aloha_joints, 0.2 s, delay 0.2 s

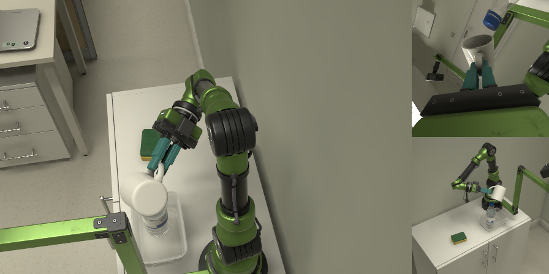R joints -10 9 -7 120 -31 165 98, 158 143 1100, -80 57 -21, -33 -70 -63, 14. Camera -350 119 1939, 56 -9 -82, -17 -99 -1
[-0.175, 0.150, -0.124, 2.099, -0.541, 2.872, 1.707, 0.15]

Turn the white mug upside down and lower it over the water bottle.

[0.089, 0.261, 0.106, 2.092, -0.499, 2.879, 2.120, 0.00]
